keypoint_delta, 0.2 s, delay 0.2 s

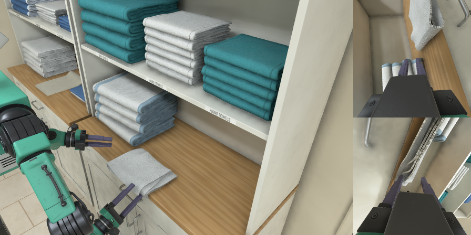R -153 797 708, 64 -26 72, -41 -91 4, 50. L -288 737 932, 97 21 15, -21 98 -3, 20. Camera 810, 0 55 84, 100 0 0

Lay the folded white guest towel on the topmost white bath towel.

R501473496483518509522543501 L500500500
